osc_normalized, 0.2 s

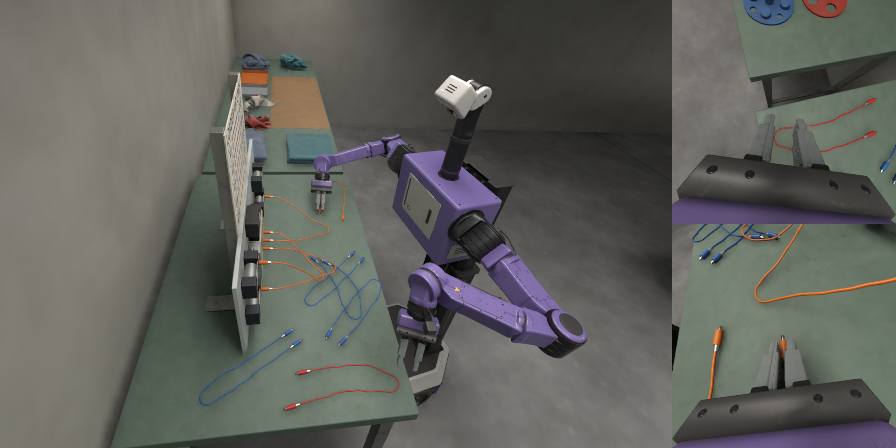R 351 -384 19, 25 70 -67, 94 -34 0, 10. L 395 448 164, 30 44 -85, 82 -57 0, 28. Base. Camera 771 780 954, -31 -71 -64, -94 33 8

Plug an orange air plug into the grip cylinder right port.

[0.018, -0.005, 0.138, 0.000, 0.000, -0.035, 0.99, 0.000, 0.000, 0.000, 0.000, 0.000, 0.000, 0.41, 0.000, 0.000, 0.000]
